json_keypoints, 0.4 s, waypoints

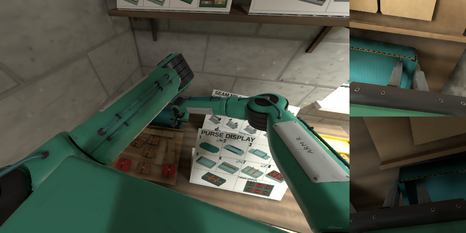R 606 136 888, 14 1 -99, -7 100 0, 30. L 596 375 892, 10 -1 -99, -7 100 -2, 20. Base. Head 17 49. Camera 130 22 1527, 63 20 -75, 29 -96 0
{"right": {"points": [589.3, 135.0, 1006.8, 607.5, 111.1, 888.0, 604.2, 160.8, 887.9]}, "left": {"points": [583.7, 376.5, 1011.4, 594.6, 395.2, 891.7, 597.3, 354.8, 892.4]}, "base": [0.0, 0.0, 0.000], "head": [0.299, 0.848]}

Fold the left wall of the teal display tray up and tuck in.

{"right": {"points": [589.7, 135.8, 1006.4, 607.9, 111.7, 887.7, 604.5, 161.3, 887.5]}, "left": {"points": [582.6, 379.8, 1005.5, 593.7, 397.9, 886.1, 595.8, 363.2, 886.1]}, "head": [0.301, 0.848]}
